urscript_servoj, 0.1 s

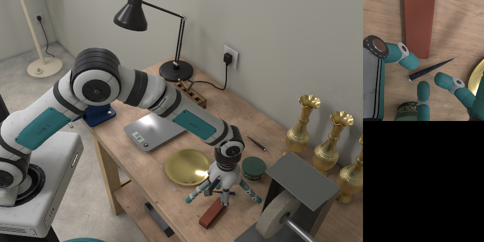R joints -15 44 91 0 45 -81, 632 154 44, 0 0 -100, -11 99 0, 30, tips 0 -23 133, 112 -36 129, 13 19 133, -13 18 133, -111 -36 131. Torso joints 735. Camera 574 -495 986, -8 72 -69, 99 11 0
servoj([-0.2614, 0.7608, 1.5813, 0.0034, 0.7934, -1.4223])
rq_move(206)
set_thumb([0.000, -0.023, 0.133])
set_index([0.112, -0.036, 0.129])
set_middle([0.013, 0.019, 0.133])
set_ring([-0.013, 0.018, 0.133])
set_little([-0.111, -0.036, 0.131])
set_torso([0.735])

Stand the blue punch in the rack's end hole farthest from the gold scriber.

servoj([-0.2523, 0.7687, 1.5736, -0.0078, 0.7953, -1.4169])
rq_move(207)
set_index([0.112, -0.036, 0.130])
set_ring([-0.013, 0.019, 0.133])
set_little([-0.113, -0.037, 0.129])
